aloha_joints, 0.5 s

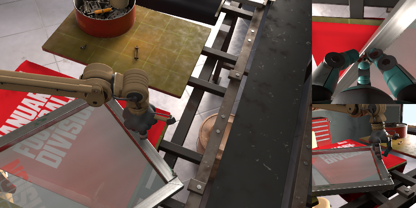R joints 24 80 97 0 84 139, 778 -328 61, 10 -5 -99, -95 -31 -8, 18, tips 0 -21 120, 17 10 123, -16 9 123. Torso joints 228. Camera 542 -850 1001, 27 52 -81, 92 -39 6
[0.412, 1.399, 1.699, -0.004, 1.461, 2.420, 0.14, 0.000, -0.021, 0.120, 0.017, 0.010, 0.123, -0.016, 0.009, 0.123, 0.228]

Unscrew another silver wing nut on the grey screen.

[0.406, 1.396, 1.702, 0.000, 1.466, 2.032, 0.00, 0.000, -0.014, 0.116, 0.008, 0.004, 0.119, -0.006, 0.003, 0.117, 0.228]
